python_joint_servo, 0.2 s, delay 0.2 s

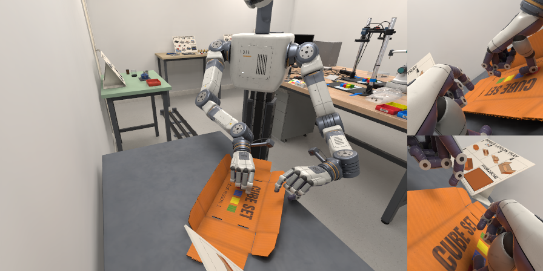R joints 52 -9 -65 53 -10 -38 57, 700 173 866, 46 16 -87, 80 36 49, 23, tips 4 20 105, 17 72 107, 6 43 74, -10 40 66, -21 39 60. L joints 25 28 -3 69 99 -52 -74, 674 284 889, 50 -45 -74, -55 50 -67, 43, tips 16 -7 118, 15 -86 120, 6 -44 75, -10 -40 66, -22 -39 60. Torso joints 711. Camera 1233 314 1367, -77 -43 -47, -48 88 -1
right.servo_j([0.902, -0.148, -1.138, 0.924, -0.167, -0.655, 0.999])
right.gripper.move(0.023)
right.move_thumb(0.004, 0.020, 0.105)
right.move_index(0.017, 0.072, 0.107)
right.move_middle(0.006, 0.043, 0.074)
right.move_ring(-0.010, 0.040, 0.066)
right.move_little(-0.021, 0.039, 0.060)
left.servo_j([0.442, 0.493, -0.050, 1.202, 1.720, -0.904, -1.296])
left.gripper.move(0.043)
left.move_thumb(0.016, -0.007, 0.118)
left.move_index(0.015, -0.086, 0.120)
left.move_middle(0.006, -0.044, 0.075)
left.move_ring(-0.010, -0.040, 0.066)
left.move_little(-0.022, -0.039, 0.060)
torso.move(0.711)

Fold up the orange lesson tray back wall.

right.servo_j([0.858, -0.175, -1.117, 0.848, -0.309, -0.583, 1.125])
right.gripper.move(0.029)
right.move_thumb(0.016, 0.012, 0.106)
right.move_index(0.017, 0.072, 0.108)
left.servo_j([0.453, 0.477, -0.106, 1.232, 1.690, -0.846, -1.245])
left.move_index(0.015, -0.086, 0.119)
left.move_middle(0.006, -0.043, 0.075)
left.move_ring(-0.010, -0.041, 0.065)
left.move_little(-0.021, -0.039, 0.060)
